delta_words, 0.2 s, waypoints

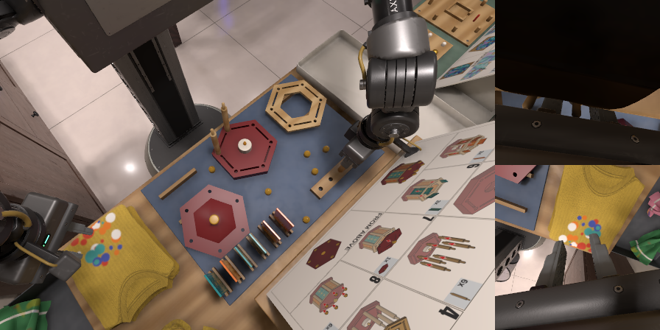R -294 462 38, 0 100 0, -23 0 -97, 31. L 247 597 247, 0 100 0, -74 0 -67, 28. Base. Camera 703, -1 93 36, 100 1 0

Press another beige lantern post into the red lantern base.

R right 0 L right 0 close 28 B500500500
